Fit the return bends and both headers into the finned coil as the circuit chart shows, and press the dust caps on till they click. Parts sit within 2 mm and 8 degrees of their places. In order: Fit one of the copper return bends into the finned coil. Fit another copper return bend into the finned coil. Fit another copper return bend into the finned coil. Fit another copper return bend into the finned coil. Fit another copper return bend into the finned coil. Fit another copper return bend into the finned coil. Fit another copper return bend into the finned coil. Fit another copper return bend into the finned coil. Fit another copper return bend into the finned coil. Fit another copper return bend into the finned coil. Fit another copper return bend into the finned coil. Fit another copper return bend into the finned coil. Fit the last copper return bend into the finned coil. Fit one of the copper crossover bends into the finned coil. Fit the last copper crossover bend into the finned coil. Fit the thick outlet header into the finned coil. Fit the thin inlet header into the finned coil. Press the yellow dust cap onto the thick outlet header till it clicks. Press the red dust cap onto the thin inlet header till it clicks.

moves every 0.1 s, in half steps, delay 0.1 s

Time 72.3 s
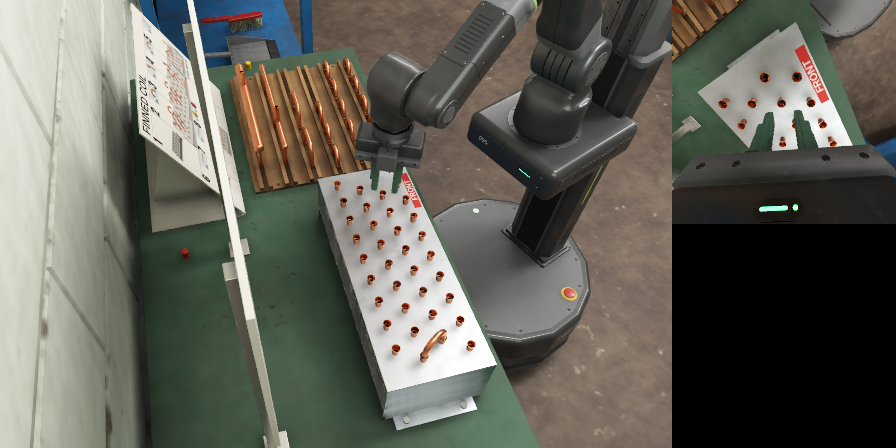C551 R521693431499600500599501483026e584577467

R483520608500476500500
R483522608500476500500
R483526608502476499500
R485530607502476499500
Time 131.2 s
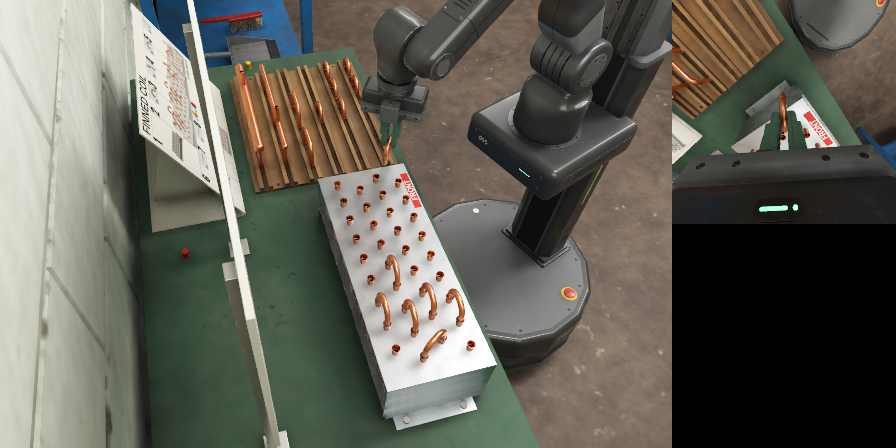C551 R526689450499600500594501466009e591571479

R518480396499524498500
R517482398499522498500
R519482398498522501500
R521484397500522500500
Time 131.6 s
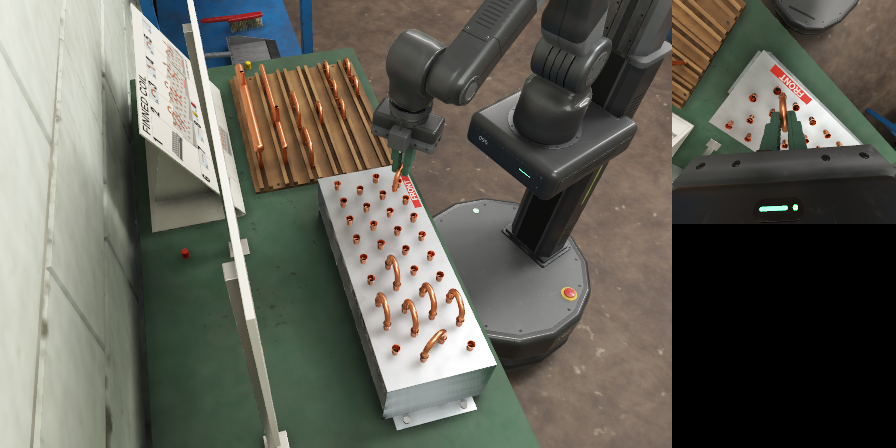C551 R530685427500600501587501451009e592573470

R522486399499522498500
R522490399499524498500
R520492402498524501500
R519504415498520501500
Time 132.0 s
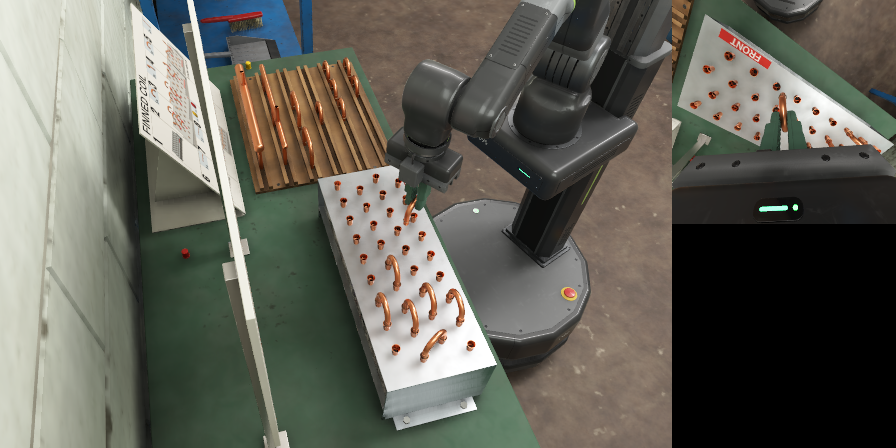C551 R534683408500600501578501438009e591576462

R516518433498514501500
R510530462498508501500
R505532485
R502520499
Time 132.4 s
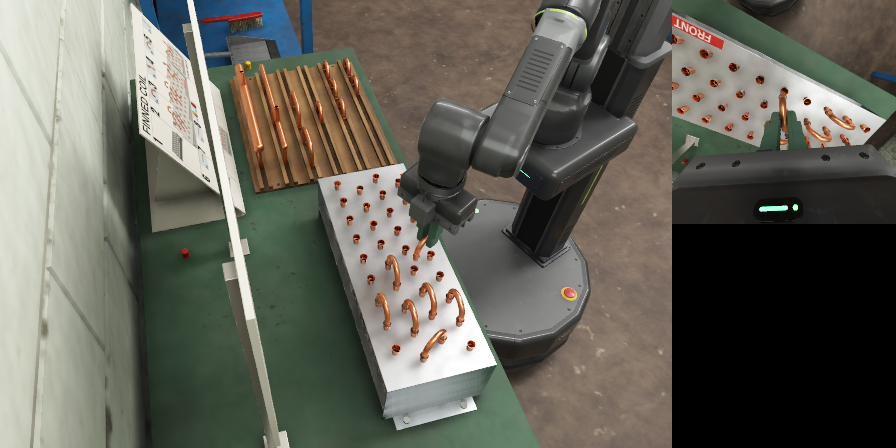C551 R537687392500600501571501429009e590581452

hold
hold
hold
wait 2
R498498505
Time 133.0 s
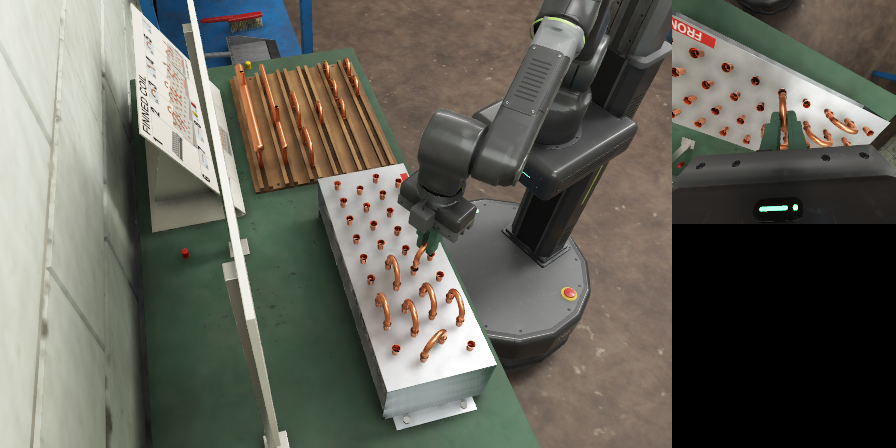C551 R537689392500600500571500429009e590582451

hold
R499498504
hold
hold
R501502502
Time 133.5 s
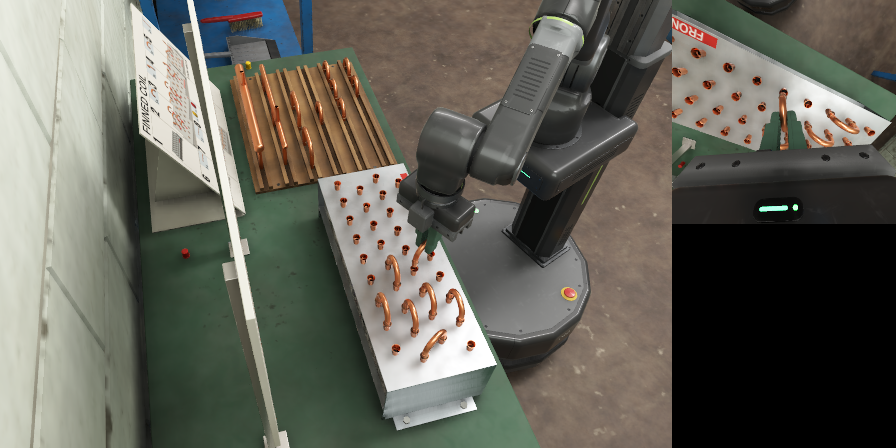C551 R537689393500600500571500429009e590582452

R501506502
R501508502
R501508502
R501510502
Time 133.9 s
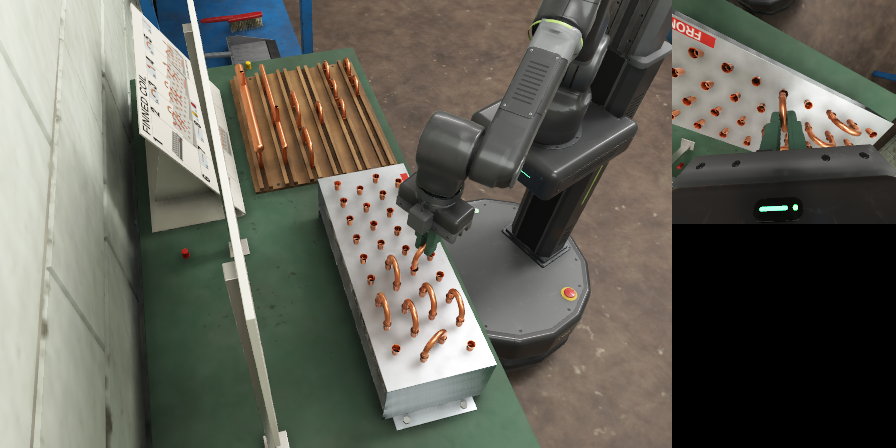C551 R537690393500600500571500429009e589582451

R501510504
R501510504
R501510502
R501508502
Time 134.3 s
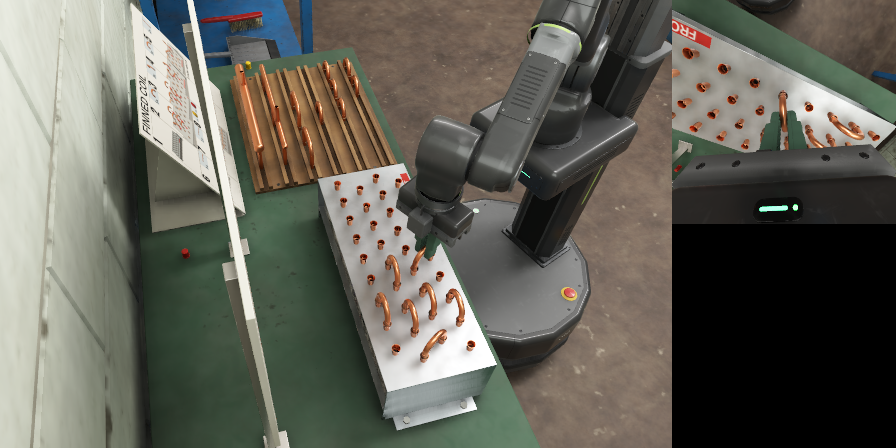C551 R537693392500600500571500429009e589583450

hold
hold
R501500504500502500517
hold
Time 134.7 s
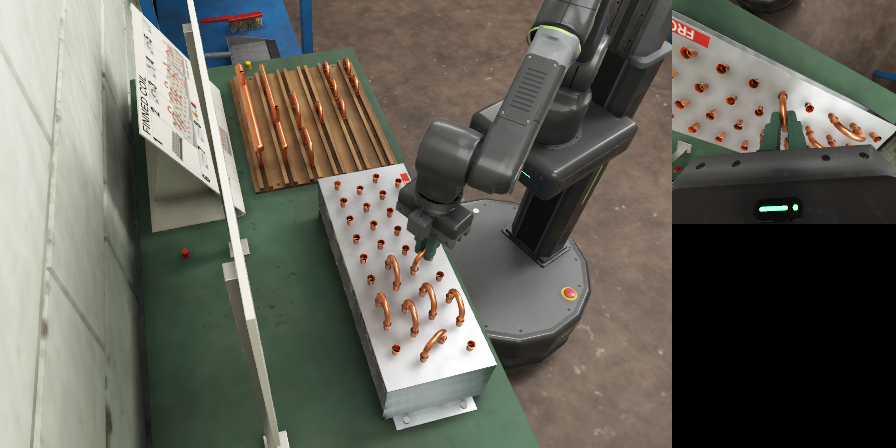C551 R537693392500600500571500429009e589583450

hold
hold
hold
hold
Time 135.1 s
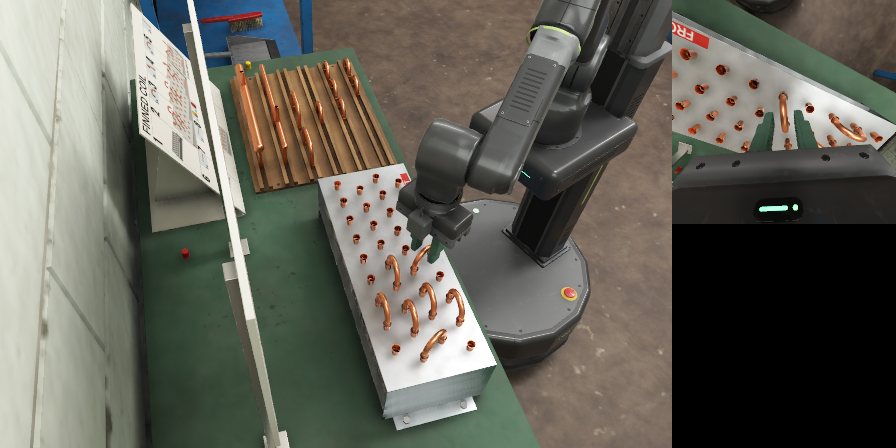C551 R537694393500600500570500429026e589583450

R499488503
R499470504500498500500
R496460518499496498500
R489460542499490498500
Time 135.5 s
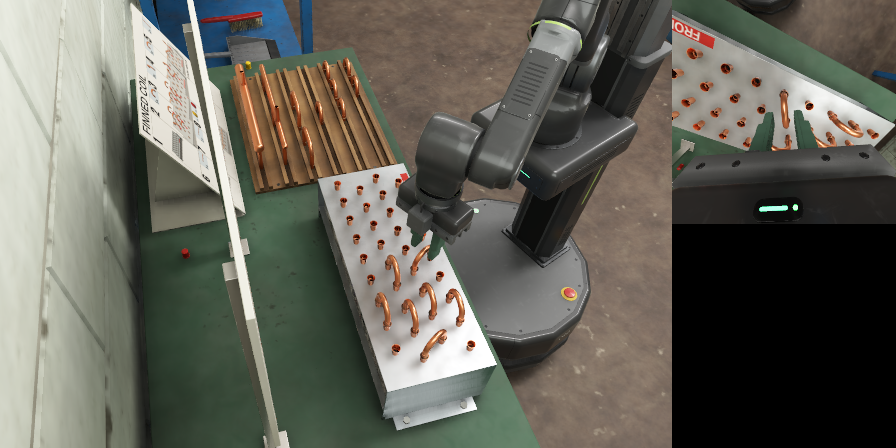C551 R537689394500600500571500430026e590581452

R482472570499484498500
R478490593499478498500
R473504605500476500500
R472510607500476500500
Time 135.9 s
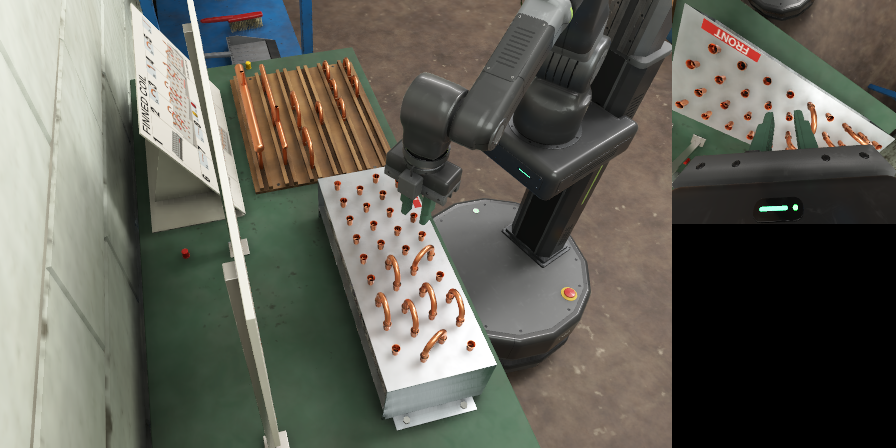C551 R532686412501600500581499441026e590576463

R472512607502476499500
R472516607502476499500
R472518607500476500500
R474518607500476500500
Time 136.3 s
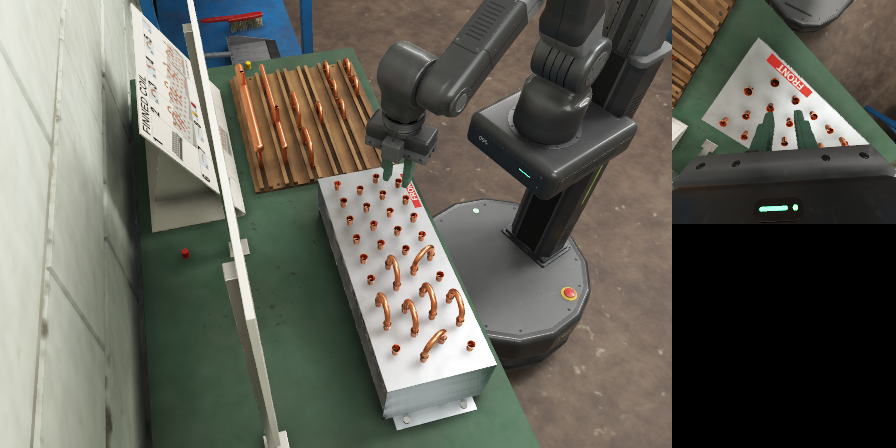C551 R526690435502600500590498457026e587574472

R474516607500476500500
R474518607500476500500
R472520607501476502500
R474520607503474501500
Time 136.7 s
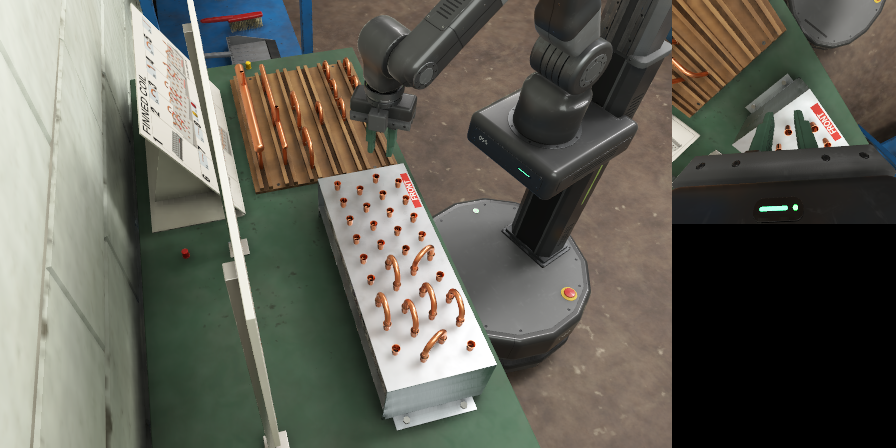C551 R520694458502600499596498474026e584573480

R473518605501474502500
R473518605501476502500
R472518607501476502500
R474520607502476499500
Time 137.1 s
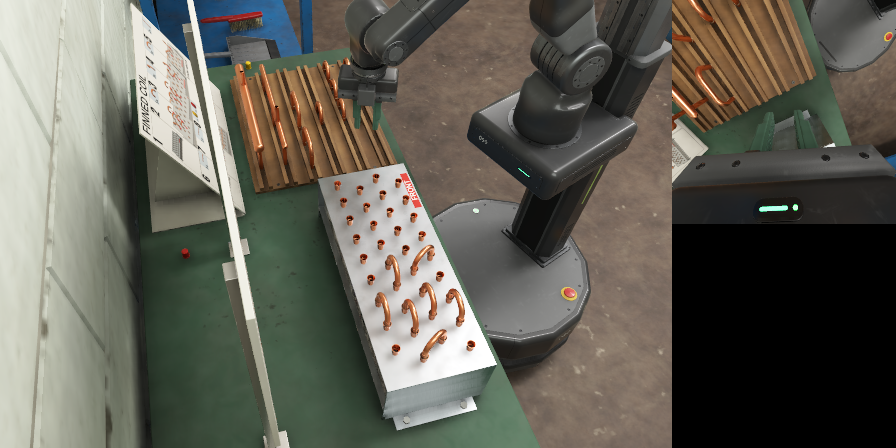C551 R514697478502600500599498490026e580573485

R473520605503476501500
R473522605501476502500
R473524605501476502500
R473526605501476502500
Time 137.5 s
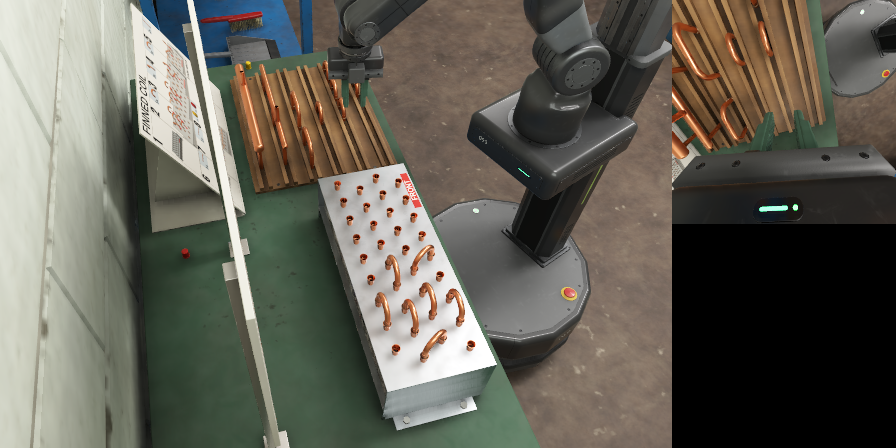C551 R508703503501600500599499510026e570576496

R475532598501478502500
R479542586501480502500
R483546561501486504500
R492546531
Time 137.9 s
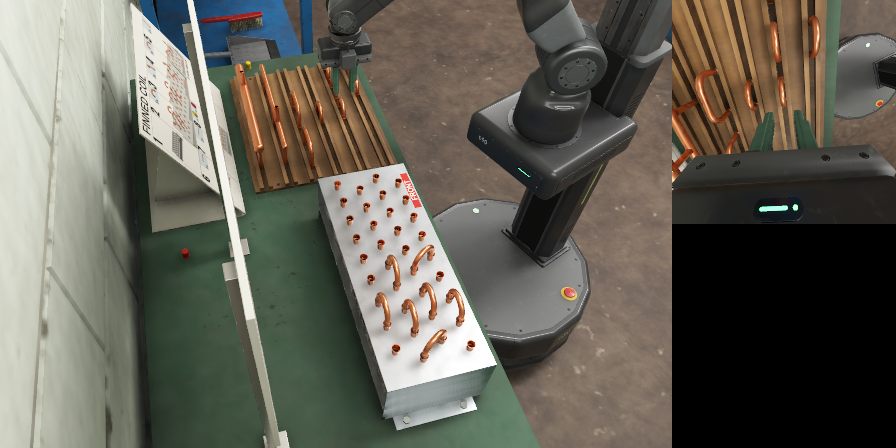C551 R503712522500600499597500524026e560582504

R499534509501498502500
hold
hold
R502498499
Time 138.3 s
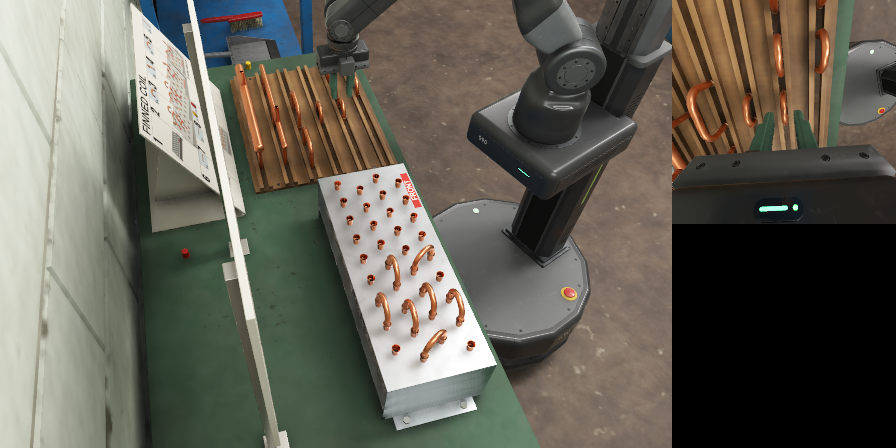C551 R503716523500600500597500525026e557584505

hold
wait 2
R505498496
hold
hold
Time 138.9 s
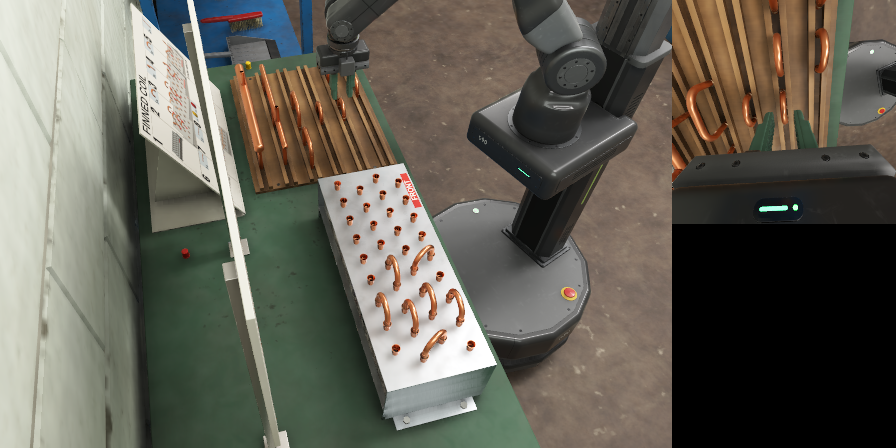C551 R503716523500600500597500525026e557584505

hold
R502510499
R501520497
R501524497
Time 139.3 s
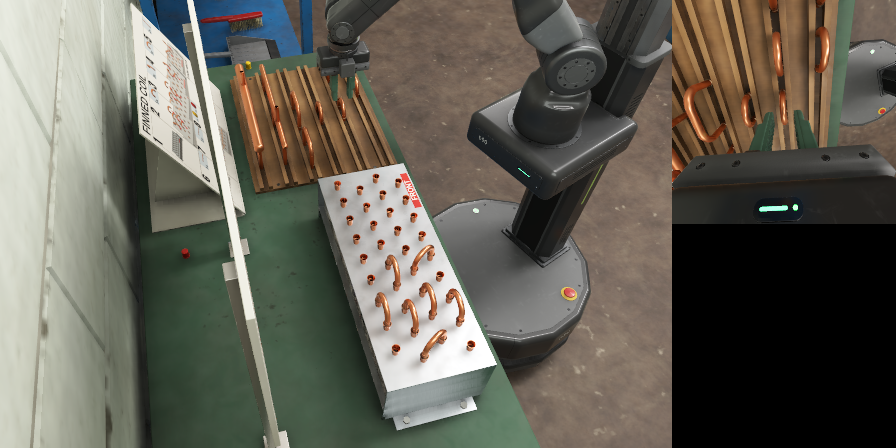C551 R503718523500600500597500525026e557584505

R502522499502500499474
R502514499
R502508499
hold
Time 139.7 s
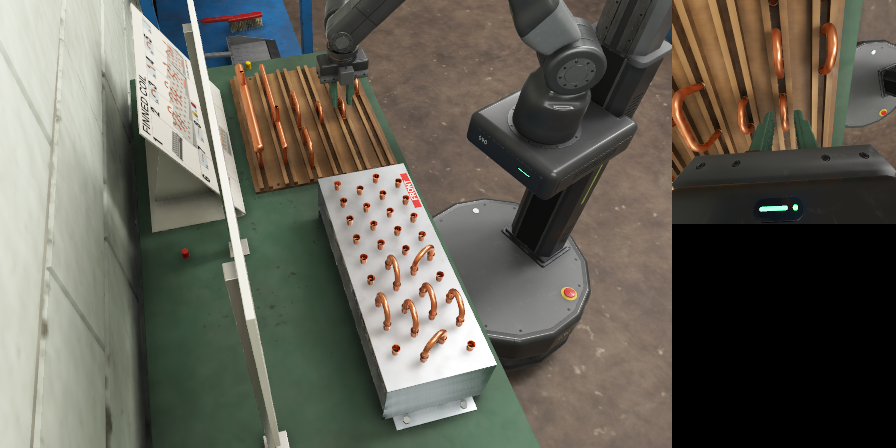C551 R503722522500600500597500525026e553587504

hold
hold
hold
hold
R504480499
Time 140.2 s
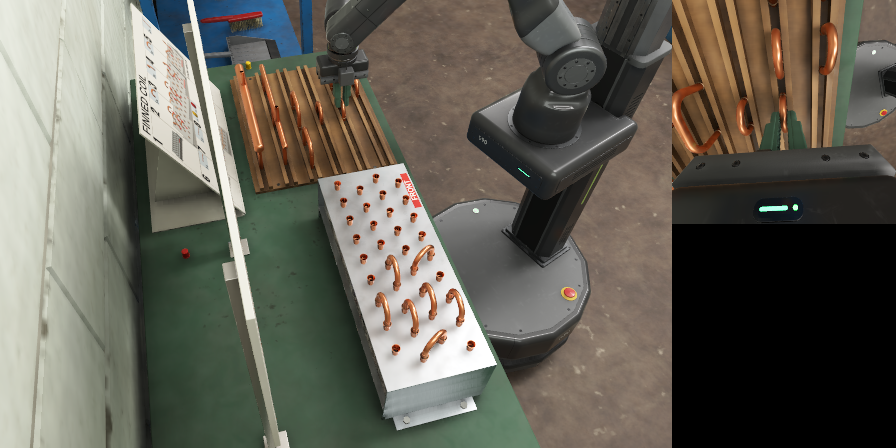C551 R503722523500600500597500525009e553587504

R502460495500498500500
R506444481500494500500
R511438460499490498500
R517442435501484497500
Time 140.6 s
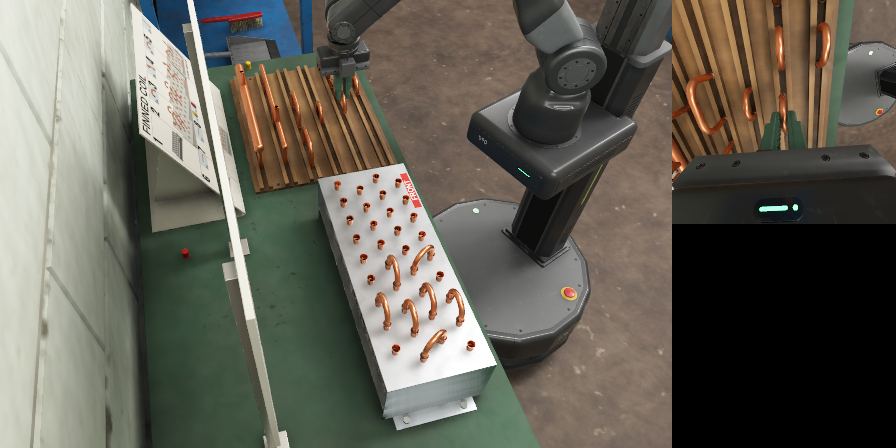C551 R504714520500600500596500528009e558583503

R521452414501478497500
R523460403499476498500
R527464401497476499500
R527466401497476499500
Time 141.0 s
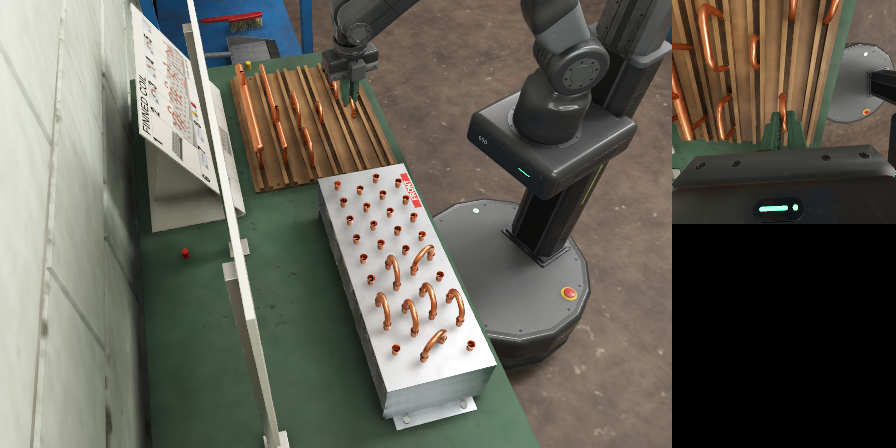C551 R508703499502600501589498545009e571576493

R526468400497474499500
R523470398499474498500
R523472398500474500500
R523472398498474501500
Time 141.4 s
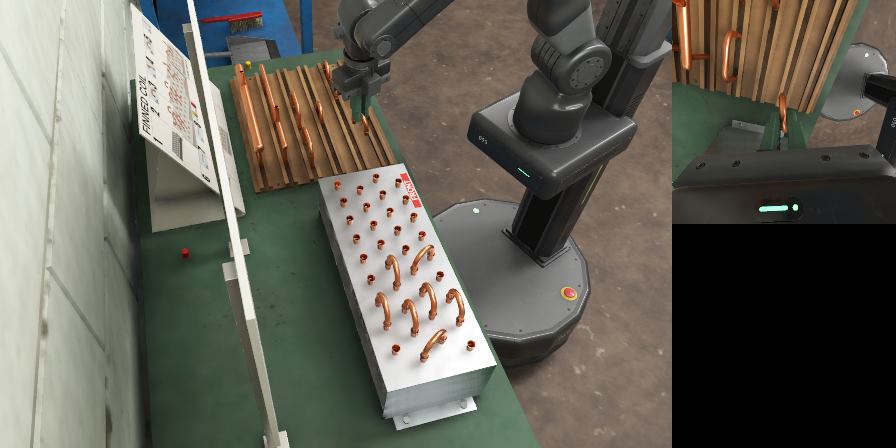C551 R513696477502600502579497561009e579574486

R522472399497474499500
R522472399497474499500
R520474400497476499500
R520474400498476501500
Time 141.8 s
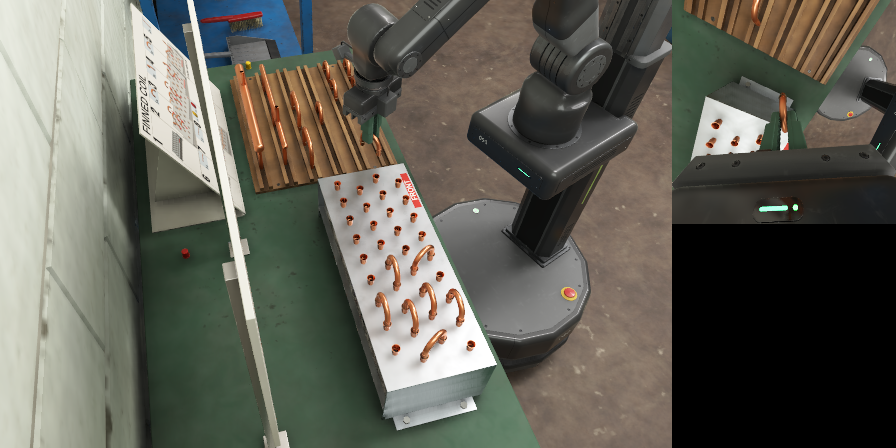C551 R518691455502600501566498575009e584573479

R517474398498474501500
R516474397498474501500
R515478399497476499500
R515480399497476499500
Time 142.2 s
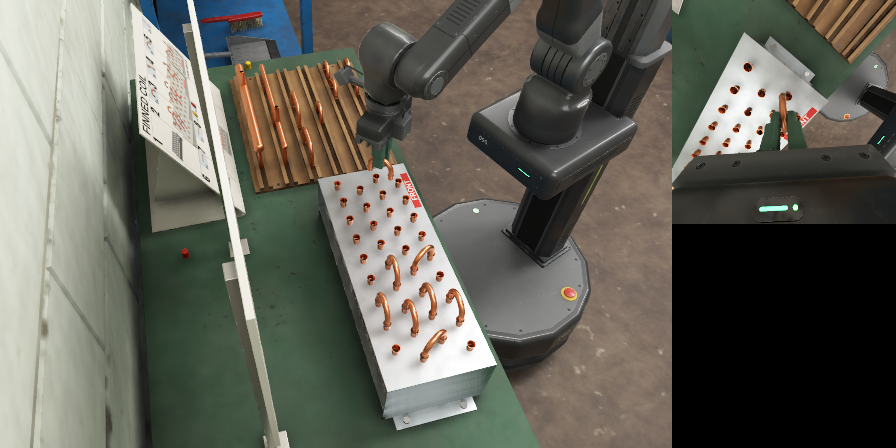C551 R521685433501600501551498586009e586574471

R515482397498476501500
R514486395498476501500
R513490400498476501500
R512502413499480503500
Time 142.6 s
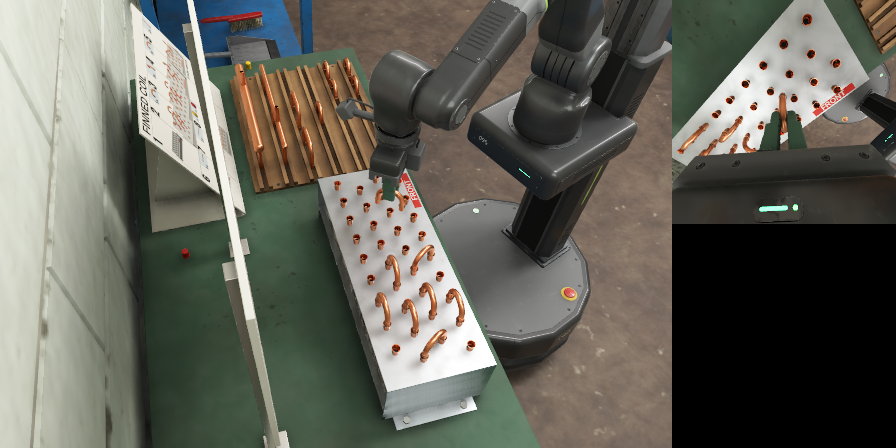C551 R524683410501600501534499594009e586578461

R510516433499484503500
R508530461498490501500
R504534486
R502522499
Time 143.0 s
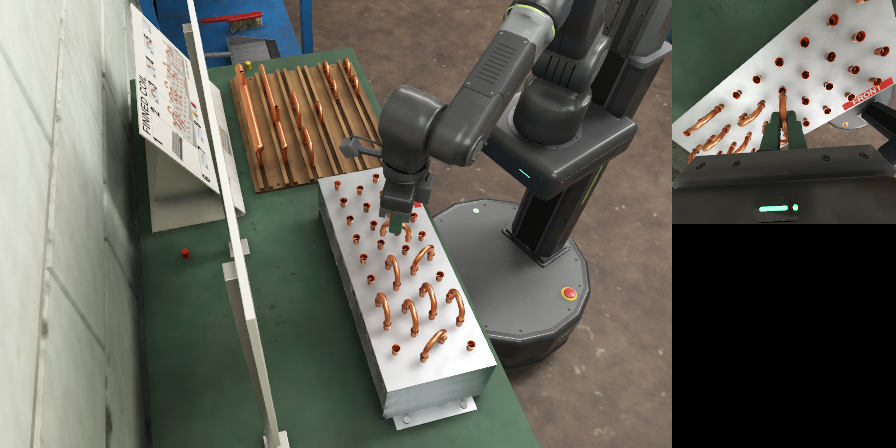C551 R525687400500600501527499596009e585582455

R501506502
hold
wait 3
R500498506
hold
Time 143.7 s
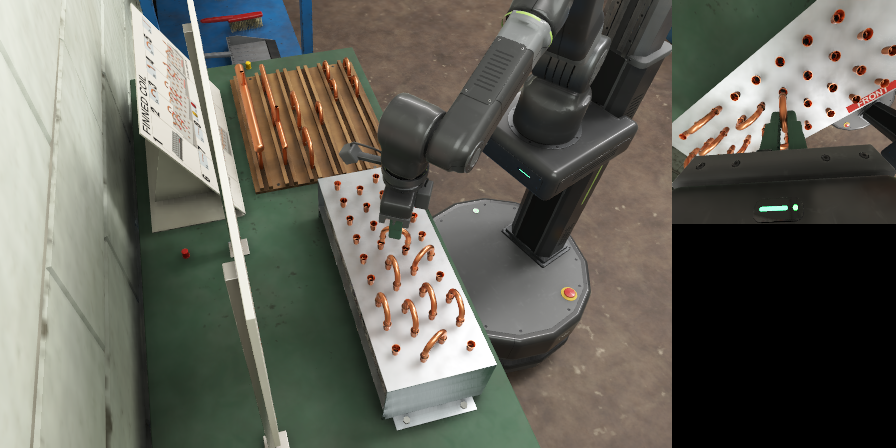C551 R525689400500600500527500596009e584583454

hold
hold
R501500502
R501504502
R498508501
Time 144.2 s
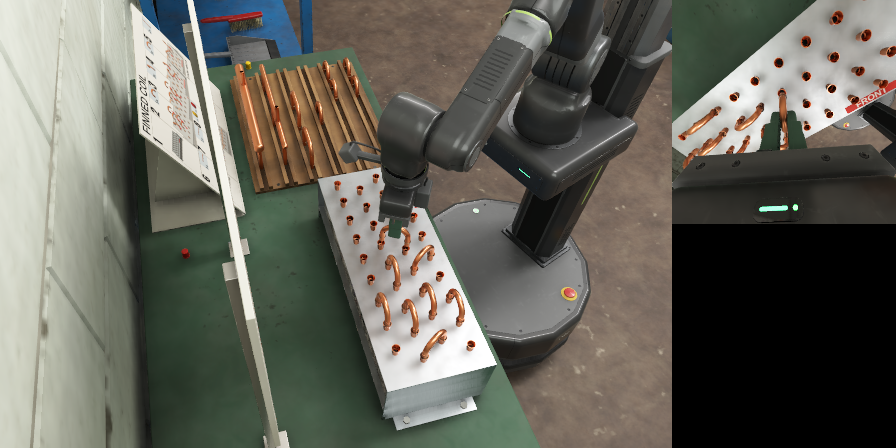C551 R525689401500600500527500596009e584582454

R498508501
R501508502
R503510501
R503510501
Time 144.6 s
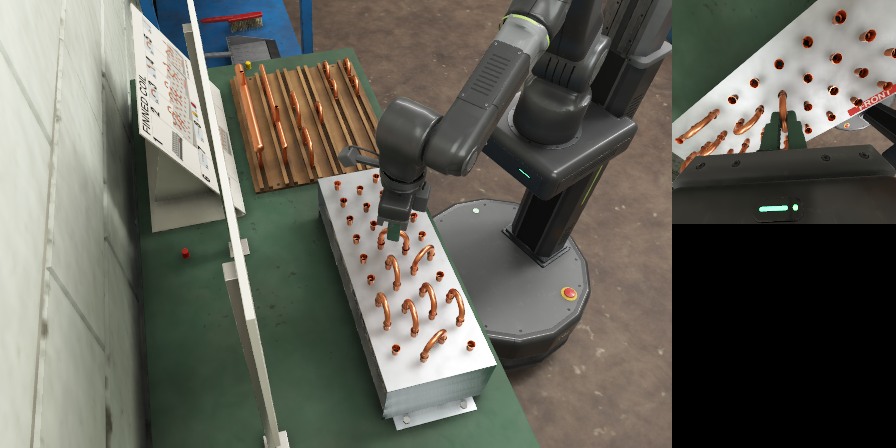C551 R525692401500600500527500596009e583583453

R501510502
R501508502
hold
hold
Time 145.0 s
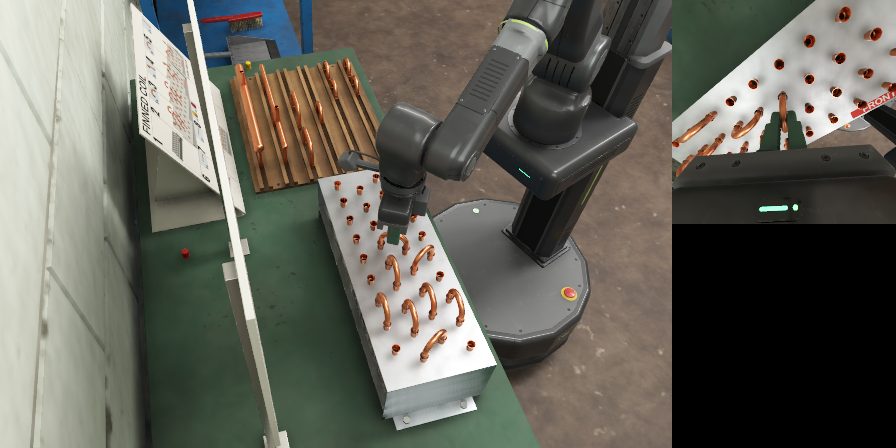C551 R525694401500600500527500596009e582584452

R501502502500498500517
hold
hold
hold
hold
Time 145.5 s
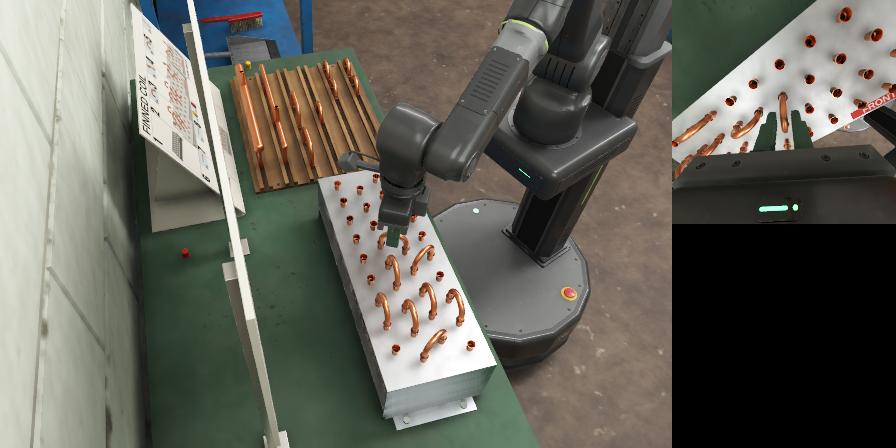C551 R525694401500600500526500597026e582584452

hold
R501486504
R499470504498502501500
R496458518498506501500
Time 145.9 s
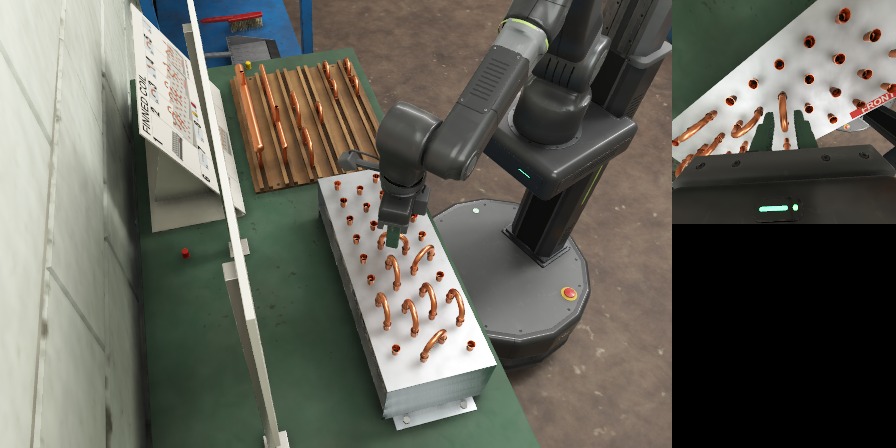C551 R525692401500600500526500597026e583584452

R489458540500510500500
R479470567499516498500
R471488591499524498500
R467502605500528500500
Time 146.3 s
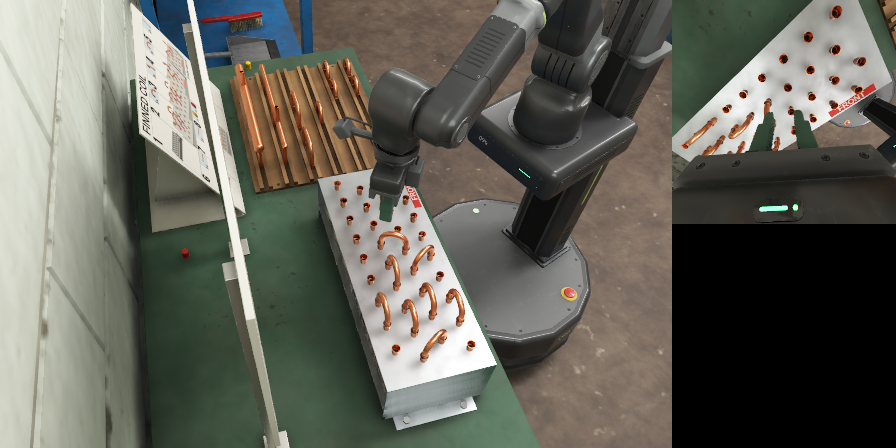C551 R521685411500600499535501594026e584580459

R468512609502526499500
R470516608502526499500
R470518608502526499500
R470518608500526500500
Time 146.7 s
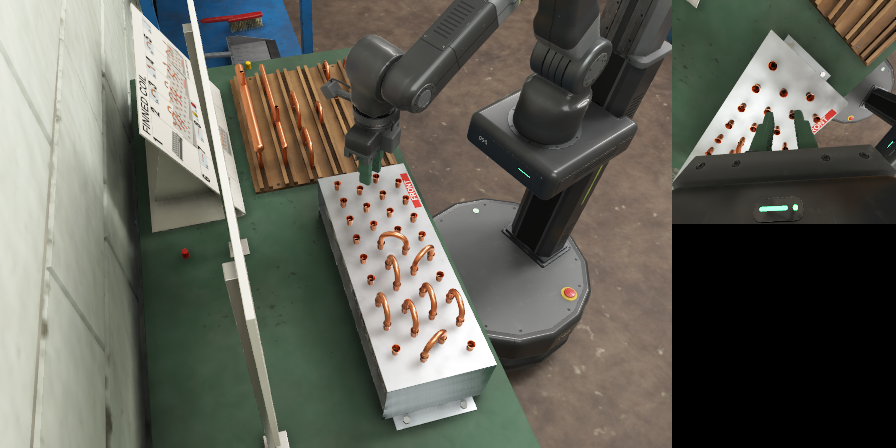C551 R513689437501600500555500583026e580576471

R470520608502528499500
R470520606503528501500
R470520606503526501500
R472520607500526500500
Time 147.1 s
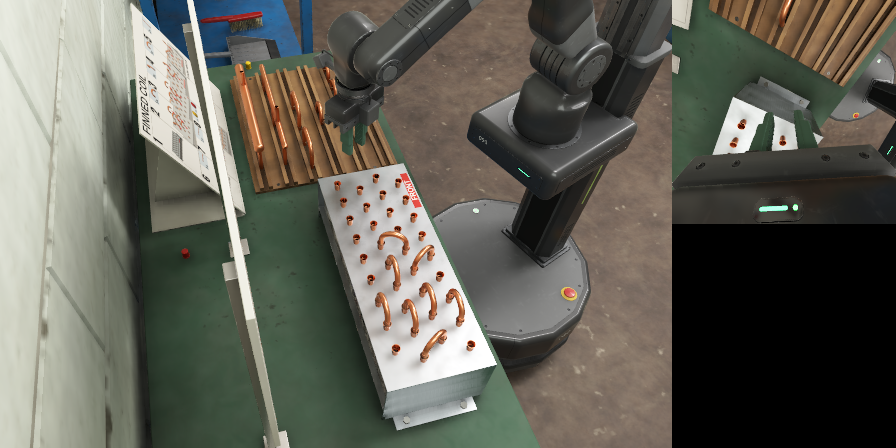C551 R507693460501600500571499570026e576576479

R472520607500526500500
R472520606503526501500
R472520606503526501500
R472522606503528501500
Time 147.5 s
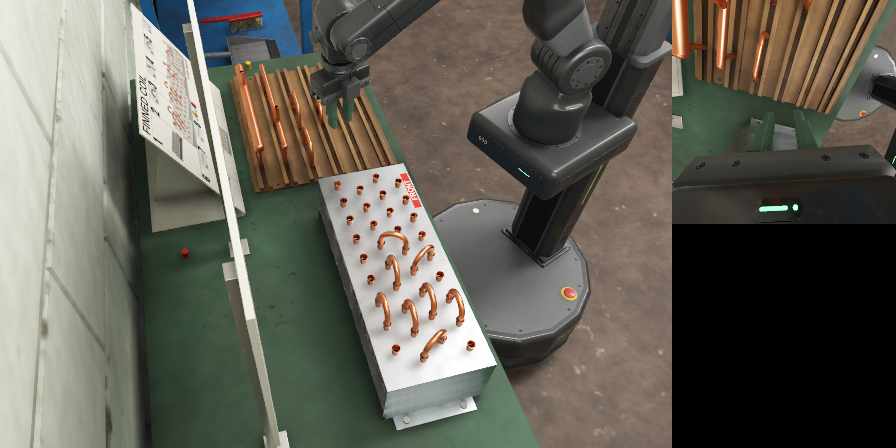C551 R501697480501600500582499557026e571577485

R470524606503528501500
R471526604501526502500
R473528603501526502500
R475534596503524501500
